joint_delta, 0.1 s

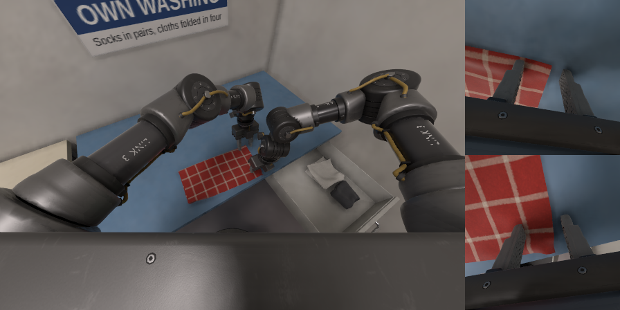R joints 86 19 -112 116 -64 -23 -22, 441 -109 815, 16 11 -98, 43 -90 -3, 48. L joints 88 -24 -140 39 -52 47 11, 559 -59 815, -20 -5 -98, 42 -91 -4, 48. Torso joints 732. Base. Head 0 57. Camera 120 0 1415, 54 0 -84, 0 -100 0

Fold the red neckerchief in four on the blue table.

R496502500495506499492500 L499498484501520508516501 B500500500
